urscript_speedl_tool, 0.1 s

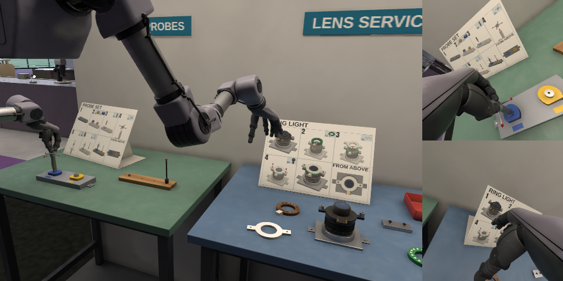R 189 279 1034, 0 100 7, 71 -5 70, 96, tips 15 -12 123, 26 105 124, 5 106 125, -16 106 122, -40 102 103. L -661 383 1154, -2 100 0, -26 -1 -97, 6, tips 16 -37 124, 21 -55 124, 5 -60 125, -12 -42 57, -27 -39 52. Base. Camera 1399, 1 28 96, 100 -2 0

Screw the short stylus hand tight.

speedl(in_tool([0.000, 0.000, 0.000, 0.00, 0.00, 0.00]), a=5) # right
rq_move(0) # right
set_thumb([0.000, 0.000, 0.000]) # right
set_index([0.000, 0.000, 0.000]) # right
set_middle([0.000, 0.000, 0.000]) # right
set_ring([0.000, 0.000, 0.000]) # right
set_little([0.000, 0.000, 0.000]) # right
speedl(in_tool([0.000, 0.005, 0.004, 0.03, 0.02, 1.97]), a=5) # left
rq_move(255) # left
set_thumb([0.000, 0.000, 0.000]) # left
set_index([0.000, 0.000, 0.000]) # left
set_middle([0.000, 0.000, 0.000]) # left
set_ring([0.000, 0.000, 0.000]) # left
set_little([0.000, 0.000, 0.000]) # left
set_base([0.000, 0.000, 0.00])
